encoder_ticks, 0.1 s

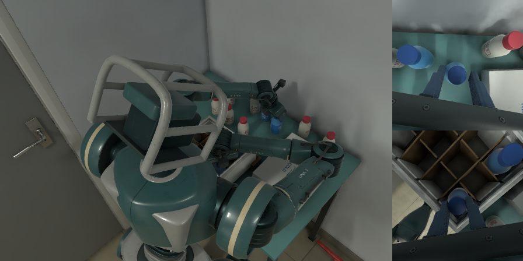R joints 77 18 -96 125 -119 82 -116, 309 23 901, 19 19 -96, 70 -71 0, 29. L joints 83 -5 -103 44 -97 54 -152, 640 -61 882, 38 -19 -91, -44 -90 0, 42. Torso joints 406. Base. Camera -251 -338 1883, 51 40 -76, 53 -84 -9
2926,2257,958,3472,690,2981,727,29,2994,1994,875,2546,944,2662,315,42,406,0,0,2048

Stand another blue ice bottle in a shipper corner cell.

2926,2257,958,3472,690,2981,727,44,2994,1994,875,2545,944,2662,315,2,405,0,0,2048
